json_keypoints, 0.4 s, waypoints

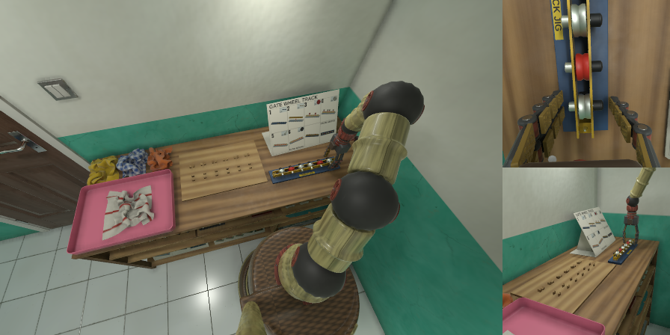R 503 -396 47, 0 0 -100, 100 0 0, 68. Base. Camera 44 169 934, 50 -13 -85, -25 -97 0
{"arm": {"points": [503.5, -396.1, 167.4, 459.1, -396.1, 47.4, 547.6, -396.3, 47.3]}, "base": [0.0, 0.0, 0.000]}

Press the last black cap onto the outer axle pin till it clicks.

{"arm": {"points": [503.5, -397.1, 177.6, 456.5, -396.9, 57.7, 550.0, -397.2, 57.5]}}
